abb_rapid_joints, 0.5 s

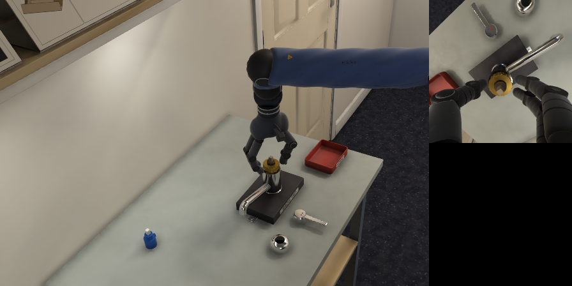R joints 123 20 -115 81 -83 32 65, 863 -104 997, 0 0 -100, 15 99 0, 55, tips 0 -39 177, 15 38 178, -15 38 178. Torso joints 479. Camera -96 406 1896, 75 -27 -60, -41 -91 -10
MoveAbsJ [123.0,19.7,-114.6,80.8,-83.5,31.9,64.6], vmax, fine, tool0;
g_MoveTo 54.6;
Set_thumb [0.0,-39.3,177.0];
Set_index [15.2,38.1,178.3];
Set_middle [-15.2,37.6,178.3];
Set_torso [479.4];

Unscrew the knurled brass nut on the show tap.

MoveAbsJ [123.0,19.6,-114.8,80.6,-83.4,32.3,118.1], vmax, fine, tool0;
g_MoveTo 54.9;
Set_thumb [0.0,-38.9,176.9];
Set_index [15.2,38.2,178.3];
Set_middle [-15.2,37.7,178.2];
